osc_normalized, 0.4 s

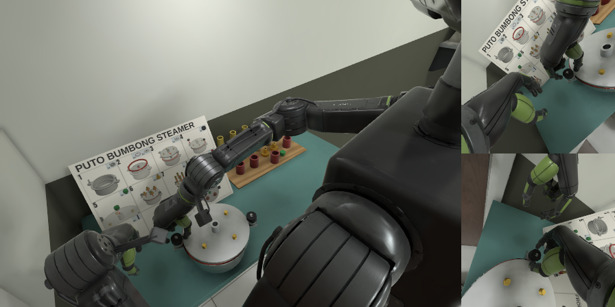R 382 262 930, 0 0 -100, 51 86 0, 20, tips 15 23 125, 16 71 126, 6 44 74, -10 41 66, -21 39 60. L 370 367 971, 0 0 -100, -93 36 0, 36, tips 15 -21 124, 24 -72 125, 7 -72 125, -10 -40 66, -21 -39 60. Base. Camera 11 356 1470, 61 -49 -62, -66 -75 -6

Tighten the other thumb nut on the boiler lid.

[0.007, -0.028, 0.127, -0.032, 0.011, 0.029, 0.46, -0.003, -0.033, 0.000, -0.013, 0.035, 0.000, 0.000, 0.000, 0.000, 0.000, 0.000, 0.000, 0.000, 0.000, 0.000, 0.000, 0.000, 0.000, 0.000, 0.000, 0.000, 0.26, 0.000, 0.000, 0.000, 0.000, 0.000, 0.000, 0.000, 0.000, 0.000, 0.000, 0.000, 0.000, 0.000, 0.000, 0.000, 0.000, 0.000, 0.000]
